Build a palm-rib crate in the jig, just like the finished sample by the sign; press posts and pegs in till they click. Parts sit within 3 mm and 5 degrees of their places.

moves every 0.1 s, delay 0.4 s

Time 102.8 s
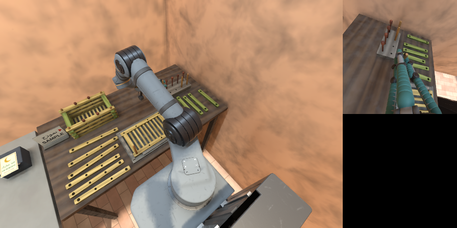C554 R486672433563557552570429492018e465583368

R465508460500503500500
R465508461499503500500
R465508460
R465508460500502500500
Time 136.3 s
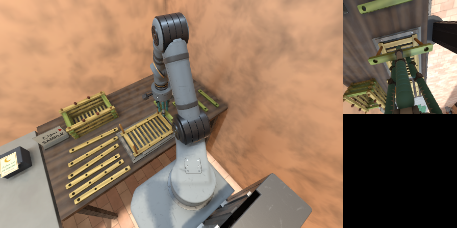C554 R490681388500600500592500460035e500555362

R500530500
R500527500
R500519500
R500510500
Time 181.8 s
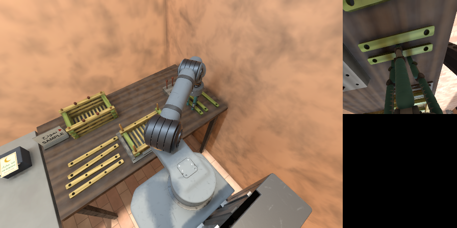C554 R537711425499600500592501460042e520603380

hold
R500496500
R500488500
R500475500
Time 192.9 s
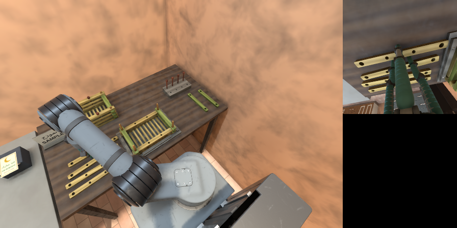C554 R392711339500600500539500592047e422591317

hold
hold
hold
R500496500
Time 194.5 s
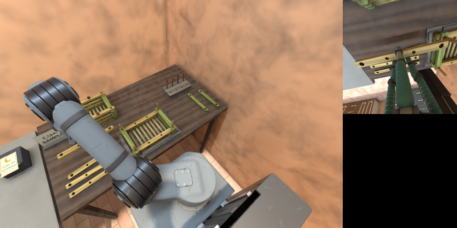C554 R395679341499600501538500592035e432569312

R543501533
R542500533
R542500534
R543501533500501499500
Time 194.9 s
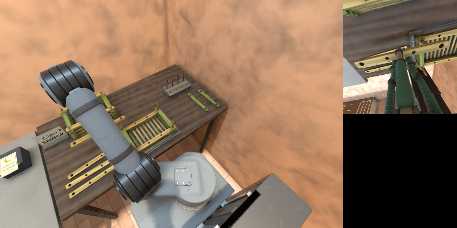C554 R411675354499600500539501592035e441564320

R542501533e522504521
R542500533e523504521
R540500531
R534500527
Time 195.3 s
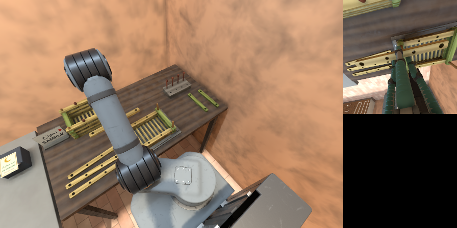C554 R429675368500600500539500592035e451562330

R524501519
R513500510
R504500503
hold
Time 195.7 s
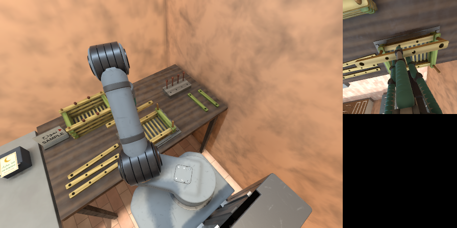C554 R447675382500600500539500592035e461563340

hold
hold
hold
R503503495
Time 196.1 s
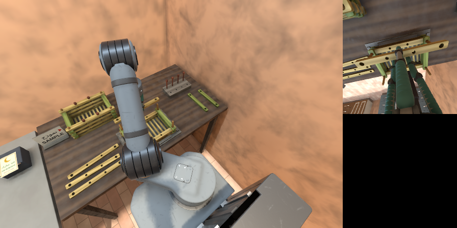C554 R454676388500600500539500592035e465564344

R506506490
R504508492
R502508497
R500510500
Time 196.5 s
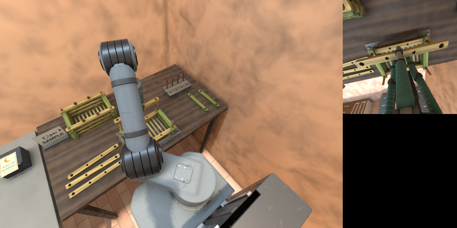C554 R454676388500600500539500592035e465564344

R500512501
R500518500
R500524499
R499525500
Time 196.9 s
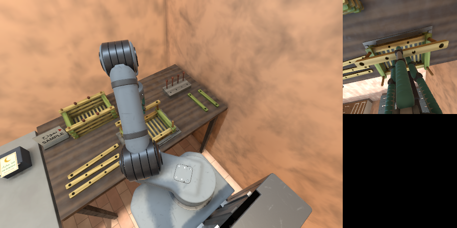C554 R455679385500600500539500592035e465564344

R500521501
R500514500
R501508500
R500504499
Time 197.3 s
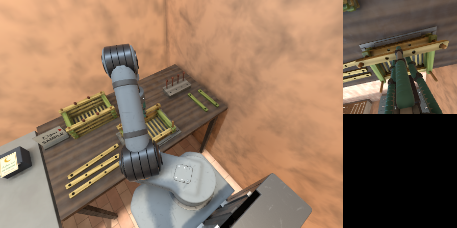C554 R455688385500600499539500592035e464569347

hold
hold
R500500500
hold
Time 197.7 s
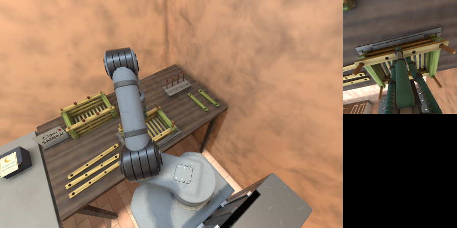C554 R455694385500600500539500592035e463573350

hold
hold
R500500500500500500514
R500500500500500500512
hold
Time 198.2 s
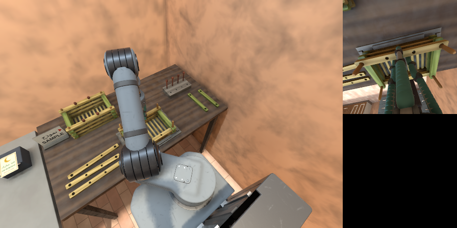C554 R455694385500600500539500592035e464573350

hold
R500497500
R500490500
R500478500
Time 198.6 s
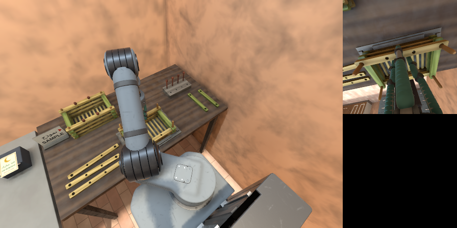C554 R455694385500600500539500592045e464573350

R500462500
R498451498
R494448493
R486459485
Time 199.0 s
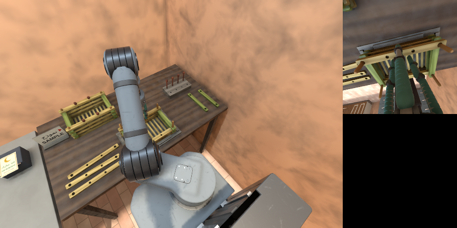C554 R455691385500600500539500592047e464572349

R474485473
R464507464499499500500
R461518461
R462520462500499500500
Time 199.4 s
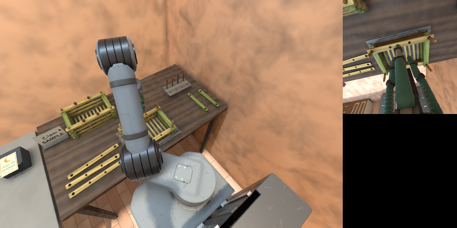C554 R453670383500600501539499592047e465560341

R463520462500498500500
R463520462
R463521462500499500500
R463521462500499500500e473515477
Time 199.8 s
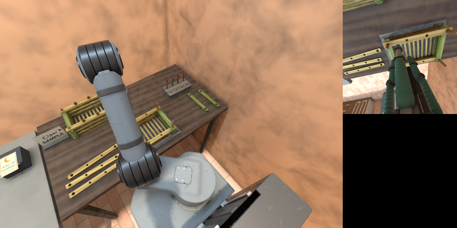C554 R439673368500600500539500592047e459558331

R463520462500498501500
R463520463
R463521463500499501500
R464521464500499500500
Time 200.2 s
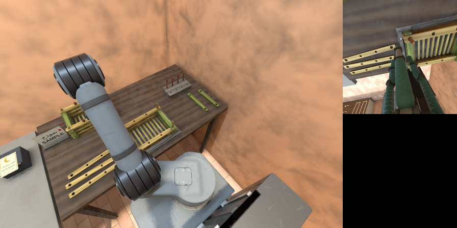C554 R423682352501600500537500593047e447562323

R465519464
R470518469500499501500
R482517481
R492514493500499501500
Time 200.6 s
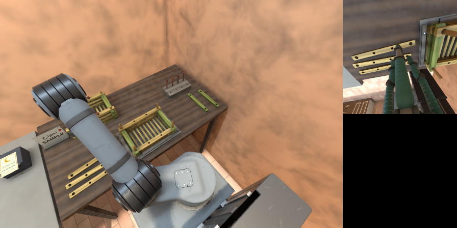C554 R407691336500600500535500594047e435569313

R498507499
R500502500
hold
hold
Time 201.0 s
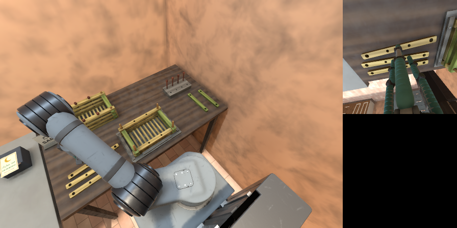C554 R397699325501600500534500594047e426577306

hold
R500505500
R501510500
R501514500
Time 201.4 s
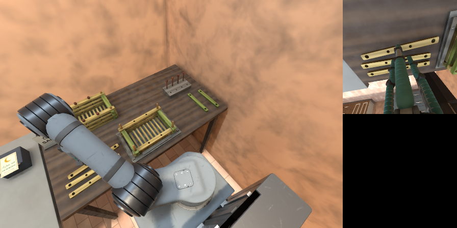C554 R397700325500600500533500594047e425578306

R500515500
R500514500
R500512500
R500510500
